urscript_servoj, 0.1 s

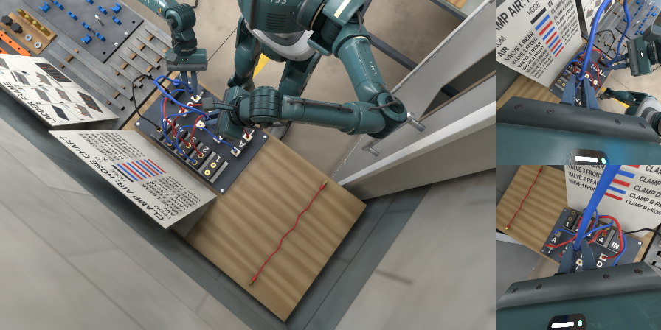R joints 98 39 -88 128 68 -68 56, 425 -26 298, 48 39 -79, 63 -78 0, 13. L joints 113 49 -84 97 117 -74 -13, 490 129 452, 26 -56 -79, -91 -42 0, 12. Torso joints 488. Base. Camera 640 366 1208, -15 -12 -98, -62 79 0
servoj([1.7117, 0.6723, -1.5373, 2.2290, 1.1951, -1.1891, 0.9838]) # right
rq_move(225) # right
servoj([1.9726, 0.8608, -1.4603, 1.6845, 2.0477, -1.2966, -0.2343]) # left
rq_move(227) # left
set_torso([0.488])
set_base([0.000, 0.000, 0.0000])

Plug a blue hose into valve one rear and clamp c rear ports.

servoj([1.7098, 0.6835, -1.5469, 2.2992, 1.1436, -1.2500, 1.1149]) # right
rq_move(254) # right
servoj([1.8930, 0.8552, -1.4714, 1.6481, 2.0513, -1.2678, -0.3677]) # left
rq_move(255) # left
set_torso([0.487])
set_base([0.000, 0.000, 0.0004])
